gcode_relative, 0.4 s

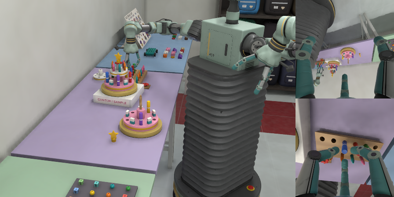R 260 -576 109, 0 0 -100, -92 -38 0, 32, tips 0 -24 146, 21 12 146, -21 12 146. L 323 379 342, 17 -39 -91, 61 76 -21, 142, tips 0 82 147, 71 -41 147, -71 -41 147. Base. Camera 1384 1116 831, -54 -73 -43, -80 59 1

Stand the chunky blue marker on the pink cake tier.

T1 G91 G1 X0.1 Y0.2 Z-13.7 A0.0 B0.2 C0.0 S32.2
